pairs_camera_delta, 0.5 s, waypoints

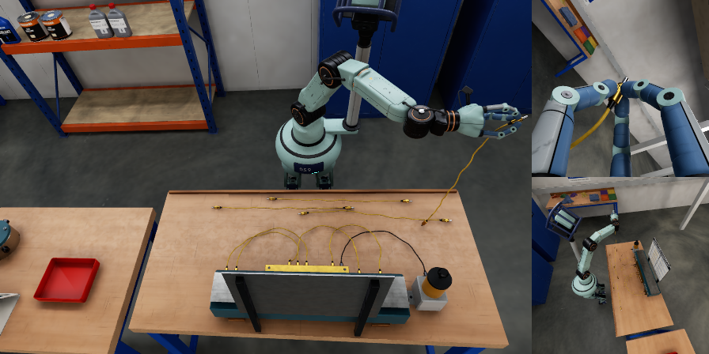R 684 -159 981, 99 0 -16, -15 37 -92, 8, tips 0 -13 146, 8 4 144, -11 9 146. Base. Camera 1310, -10 -62 -78

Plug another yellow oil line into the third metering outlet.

position x=-1 y=-3 z=-7 rotation rx=+0.0 ry=+0.3 rz=-0.1 grip=-8 thumb thumb_x=+0 thumb_y=+4 thumb_z=-2 index index_x=-1 index_y=+0 index_z=-1 middle middle_x=+3 middle_y=-5 middle_z=-2
